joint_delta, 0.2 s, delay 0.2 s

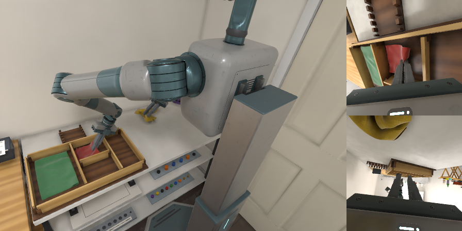R joints 44 20 -59 48 119 -76 -106, 602 -34 110, -26 87 -41, -96 -29 0, 22. L joints 70 31 -123 87 59 -77 -105, 541 349 27, 0 51 -86, 0 -86 -51, 3. Torso joints 931. Base. Camera -319 550 855, 62 -56 -56, -60 -79 12

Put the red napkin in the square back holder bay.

L494489502492500499504502 B500500500
